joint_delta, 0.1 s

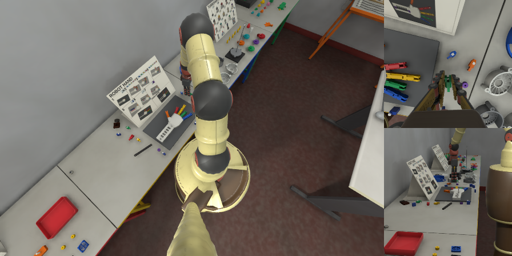R joints 40 31 36 81 0 30 -60, 486 -382 62, 1 -1 -100, 35 -94 1, 16. Torso joints 255. Camera 15 141 974, 26 -31 -91, -77 -64 0

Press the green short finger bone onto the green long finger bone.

R498487503513502503598484
